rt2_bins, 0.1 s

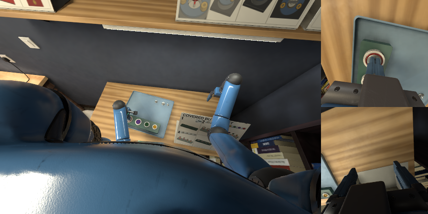R 574 -277 211, 0 0 -100, 0 -100 0, 94. L 334 350 60, 1 0 -100, 100 -5 1, 2. Base. Camera 90 15 892, 44 11 -89, 25 -97 0

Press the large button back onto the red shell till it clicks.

0 128 128 128 128 128 128 0 128 128 128 128 128 128 255 128 128 128
